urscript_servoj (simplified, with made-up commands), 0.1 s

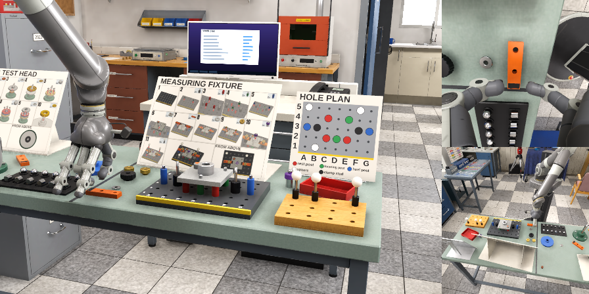R joints -61 47 -37 118 42 40 123, 463 223 17, -1 -1 -100, -84 -54 1, 34, tips 0 -30 158, 30 125 157, 0 27 160, -30 125 157. Torso joints 863. Base. Camera -62 -912 440, 62 74 -26, 77 -64 1
servoj([-1.0634, 0.8200, -0.6535, 2.0567, 0.7336, 0.6955, 2.1485])
rq_move(199)
set_thumb([0.000, -0.030, 0.158])
set_index([0.030, 0.125, 0.157])
set_middle([0.000, 0.027, 0.160])
set_ring([-0.030, 0.125, 0.157])
set_torso([0.863])
set_base([0.000, 0.000, 0.0000])

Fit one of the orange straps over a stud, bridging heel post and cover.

servoj([-1.0560, 0.8302, -0.6435, 2.0529, 0.7455, 0.6868, 2.1432])
rq_move(198)
set_ring([-0.030, 0.126, 0.157])
set_base([0.000, 0.000, 0.0003])
